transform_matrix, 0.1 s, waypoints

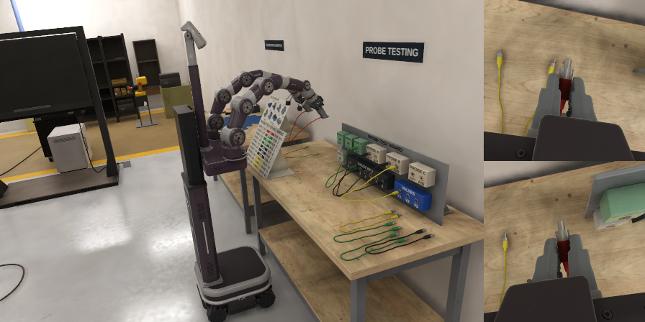R 653 -70 327, 55 -1 -84, -2 -100 0, 13. L 655 128 327, 54 -1 -84, -2 -100 0, 13. Base. Camera -382 -1881 867, 25 90 -35, 95 -31 -10
right matrix: 0.837 -0.019 0.546 0.653 -0.013 -1.000 -0.014 -0.070 0.546 0.005 -0.837 0.327; gripper: 0.013
left matrix: 0.841 -0.018 0.540 0.655 -0.015 -1.000 -0.010 0.128 0.541 0.001 -0.841 0.327; gripper: 0.013
base: 0.000 0.000 0.000

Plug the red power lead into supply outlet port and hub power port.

right matrix: 0.837 -0.019 0.547 0.654 -0.013 -1.000 -0.014 -0.068 0.547 0.005 -0.837 0.327; gripper: 0.000
left matrix: 0.841 -0.007 0.541 0.656 -0.006 -1.000 -0.003 0.130 0.541 -0.001 -0.841 0.327; gripper: 0.000
base: -0.003 -0.031 -0.002
